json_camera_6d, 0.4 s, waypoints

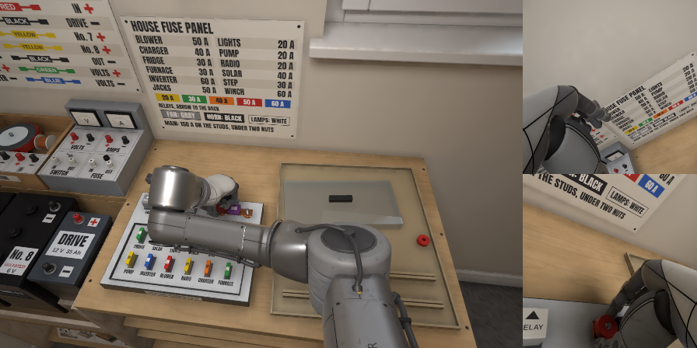R -103 86 790, 3 65 76, 63 -60 49, 12, tips 16 32 134, 17 73 135, 7 47 76, -11 43 68. L -244 -268 359, 3 65 76, -2 76 -65, 104, tips 9 10 133, 25 -112 135, 7 -113 135, -11 -113 131. Base. Camera 711, -3 -65 -76
{"right": {"position": [-0.103, 0.086, 0.790], "rotation": [-0.774, -0.467, 0.428, 0.633, -0.599, 0.491], "gripper": 0.012, "thumb": [0.016, 0.032, 0.134], "index": [0.017, 0.073, 0.135], "middle": [0.007, 0.047, 0.076], "ring": [-0.011, 0.043, 0.068]}, "left": {"position": [-0.244, -0.268, 0.359], "rotation": [0.999, -0.001, -0.037, -0.023, 0.760, -0.650], "gripper": 0.104, "thumb": [0.009, 0.010, 0.133], "index": [0.025, -0.112, 0.135], "middle": [0.007, -0.113, 0.135], "ring": [-0.011, -0.113, 0.131]}, "base": [0.000, 0.000, 0.000]}

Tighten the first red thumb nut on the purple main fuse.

{"right": {"position": [-0.104, 0.085, 0.790], "rotation": [-0.872, -0.355, 0.336, 0.488, -0.676, 0.552], "gripper": 0.014, "thumb": [0.016, 0.030, 0.133], "index": [0.017, 0.073, 0.135], "middle": [0.007, 0.047, 0.076], "ring": [-0.011, 0.043, 0.068]}, "left": {"position": [-0.245, -0.268, 0.359], "rotation": [0.999, -0.001, -0.037, -0.023, 0.760, -0.650], "gripper": 0.104, "thumb": [0.009, 0.010, 0.133], "index": [0.025, -0.112, 0.135], "middle": [0.007, -0.113, 0.135], "ring": [-0.011, -0.113, 0.131]}, "base": [0.000, 0.000, 0.000]}
